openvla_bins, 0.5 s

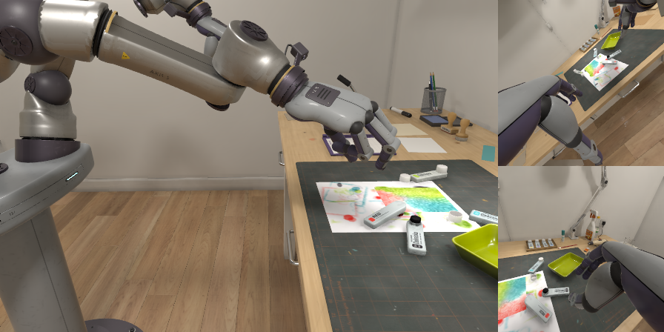R 185 -17 531, 50 71 51, 64 9 -76, 37, tips 17 25 137, 25 78 138, 6 79 137, -11 31 88. L -50 -207 820, 3 92 39, -98 -4 18, 106, tips 17 12 136, 28 -115 137, 5 -116 138, -18 -116 134. Camera 1130, -3 -92 -39

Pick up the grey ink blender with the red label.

164 169 171 159 158 110 96 128 128 128 128 129 128 128 128 128 128 128 128 128 128 128 128 128 128 255 128 128 128 128 128 128 128 128 128 128 128 128
